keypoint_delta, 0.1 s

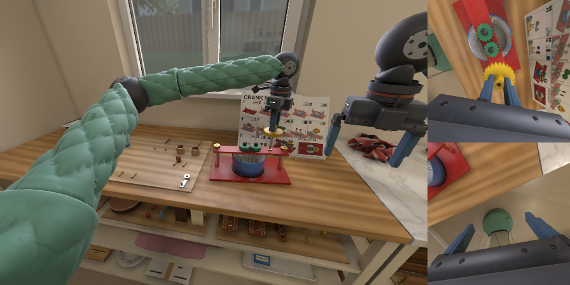R 320 202 313, 0 100 0, 93 0 -37, 110. L 225 255 589, 0 100 0, 62 0 79, 21. Base. Camera 463, 0 48 88, 100 0 0

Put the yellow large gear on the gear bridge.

R500500500 L500502501497501495504501504
